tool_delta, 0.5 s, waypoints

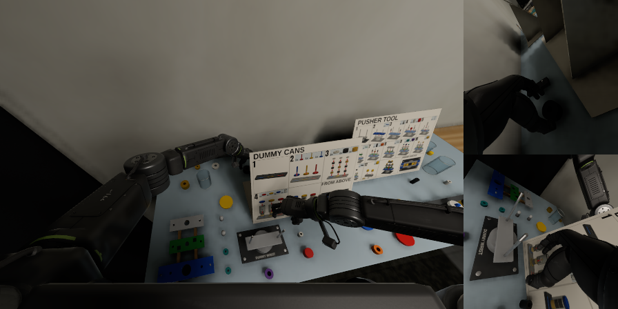R 179 543 171, 0 100 0, -89 0 46, 51, tips 12 7 104, 20 71 105, 5 71 105, -9 33 56, -18 33 50. L 75 609 437, 0 100 0, -94 0 -35, 52, tips 13 -7 105, 20 -71 106, 6 -71 105, -8 -33 55, -18 -33 50. Base. Head 0 50. Camera 652, 0 77 64, 100 0 0

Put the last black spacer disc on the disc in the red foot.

R500500500500500500501t500501500i500500500m500500500r500501499l500500500 L501500509500500500491t500495500i500504500m500505500r500500500l500500500 B500500500
